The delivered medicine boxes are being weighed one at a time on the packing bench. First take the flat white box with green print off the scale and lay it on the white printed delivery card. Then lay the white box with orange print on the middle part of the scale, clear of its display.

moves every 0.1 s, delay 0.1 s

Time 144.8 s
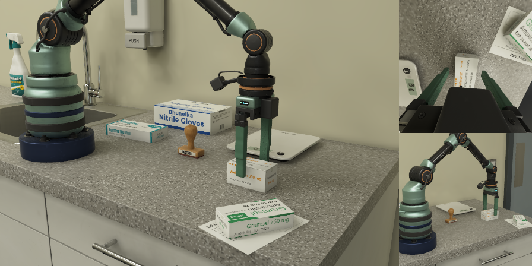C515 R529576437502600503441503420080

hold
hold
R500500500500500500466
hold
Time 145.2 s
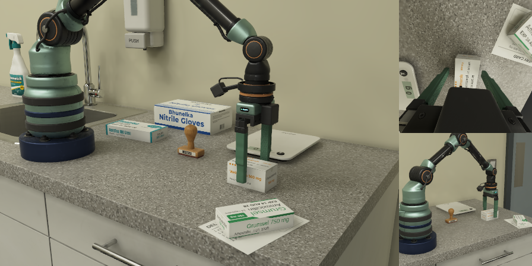C515 R530578437502600503441503420080

hold
hold
R499499500
R500491499500500500495
R500481499
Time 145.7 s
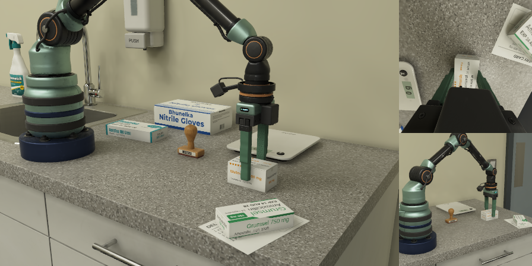C515 R529578437502600503441503420049

R501475500
R501475500
R501484500
R500494500
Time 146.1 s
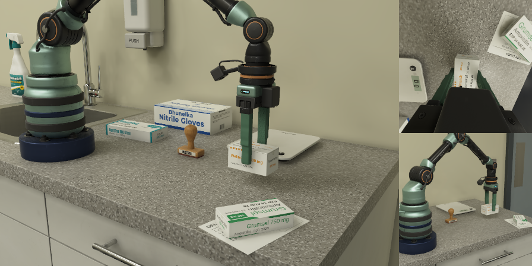C515 R530568437502600503441503420049

hold
hold
R505495512
R510490525
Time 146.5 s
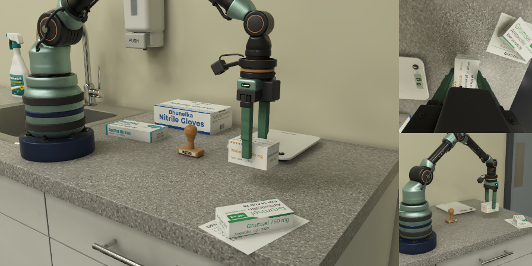C515 R530567437502600503441503420049

R513489536
R515490543
R516493546
R518496546
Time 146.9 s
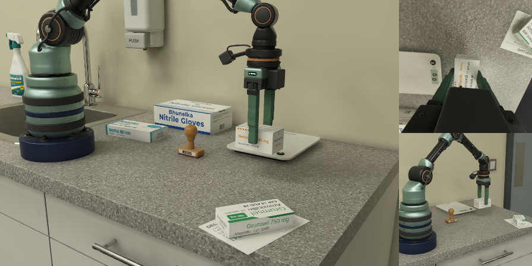C515 R535562451502600503441503420049

R519498545
R518500546500499500500
R518502547
R519504547
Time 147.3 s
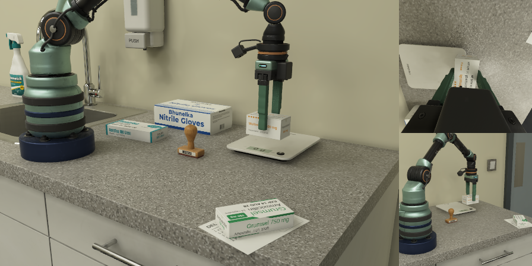C515 R543561471502600503441503419049

R518506546
R516510544
R513515536
R509519526
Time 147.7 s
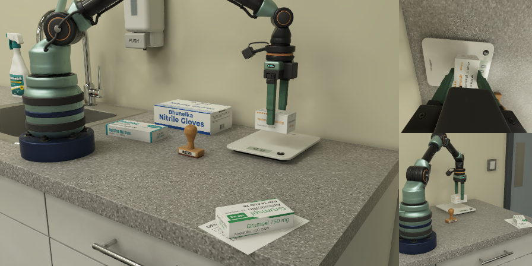C515 R551564491502600503441503419049

R505519514
R503516504
R501509500
hold
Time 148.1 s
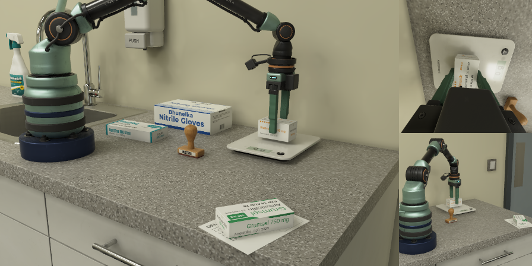C515 R554572499502600503441503419049

hold
hold
R500500500500500500531
hold
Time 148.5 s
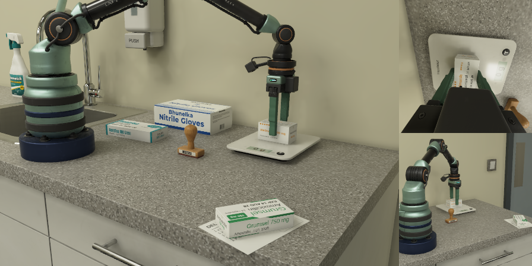C515 R554573499502600503441504419049

hold
hold
R500493500
R500481500
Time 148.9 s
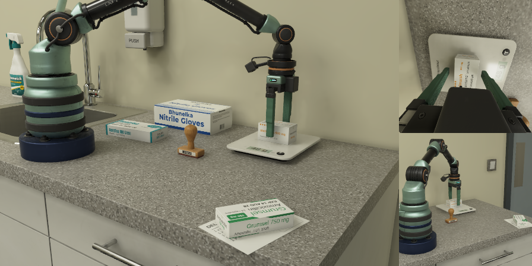C515 R554572499502600503441503419080

R495470499
R487463497
R478463493
R470469489
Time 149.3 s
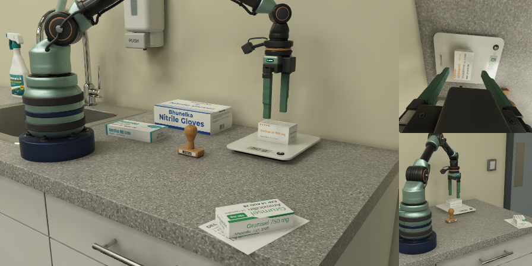C515 R550559498503600503441504419080

R469478488
R472486490
R480492494
R491497497
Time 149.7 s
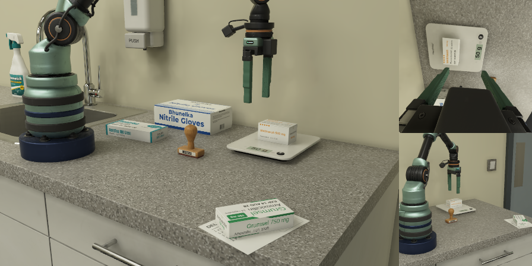C515 R537550493503600503441504419080

R498500499
hold
hold
hold
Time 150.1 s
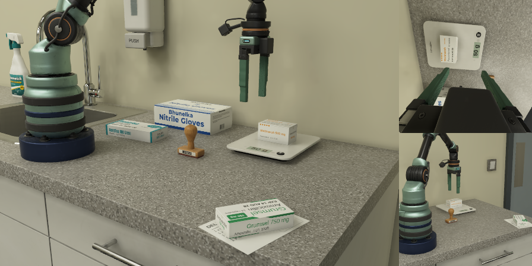C515 R536550493502600503441504419080

hold
hold
hold
hold
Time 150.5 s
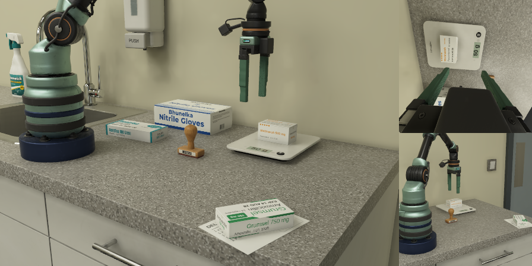C515 R536550493502600503441503419080

hold
hold
hold
hold
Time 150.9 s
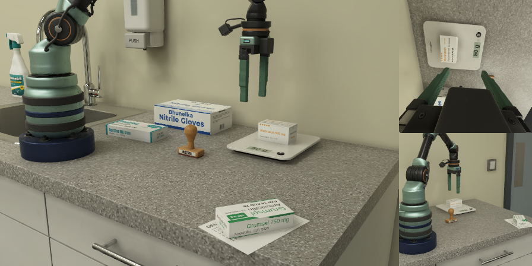C515 R536550493502600503441503419080

done
